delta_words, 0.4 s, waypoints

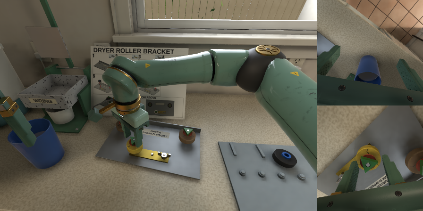R -81 354 312, 0 100 0, -73 0 68, 46. L -293 205 161, 0 100 0, -95 0 -31, 110. Base. Head -18 36. Camera 1331, 0 59 81, 100 0 0

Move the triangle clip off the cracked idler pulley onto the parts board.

R left 2 up 1 tipaway 0 L right 0
